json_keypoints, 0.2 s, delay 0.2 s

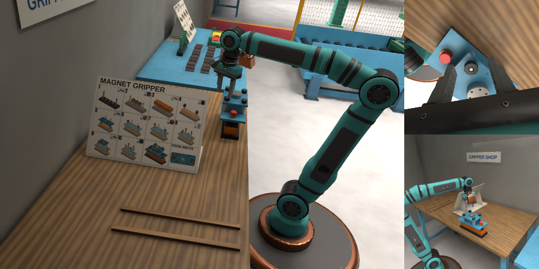R 420 -196 199, 0 -4 -100, 73 -68 2, 50. Base. Camera 623 1075 745, -9 -85 -52, -99 4 11
{"arm": {"points": [420.5, -192.0, 319.2, 394.3, -172.3, 198.6, 445.6, -220.3, 200.1]}, "base": [0.0, 0.0, 0.000]}

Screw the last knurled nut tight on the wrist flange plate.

{"arm": {"points": [461.8, -152.3, 346.9, 433.9, -153.7, 225.1, 498.3, -181.4, 230.9]}, "base": [0.0, 0.2, 0.000]}
